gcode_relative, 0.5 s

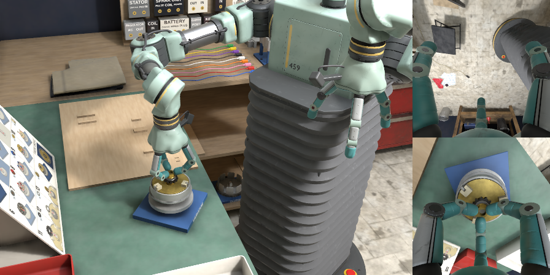R 533 -101 894, -5 -1 -100, 33 94 -3, 15, tips 0 -14 133, 14 9 133, -14 7 133. L 401 273 1133, 0 0 -100, 0 -100 0, 142, tips 0 82 147, 71 -41 147, -71 -41 147. Base. Camera 1159 589 1601, -62 -57 -54, -68 73 2

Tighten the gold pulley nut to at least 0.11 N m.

T1 G91 G1 X-0.6 Y0.1 Z0.0 A0.0 B0.0 C58.5 S30.0
T1 M100 (thumb) 0.0 -5.3 -0.1
T1 M100 (index) 4.1 1.6 -0.2
T1 M100 (middle) -5.7 3.8 0.2
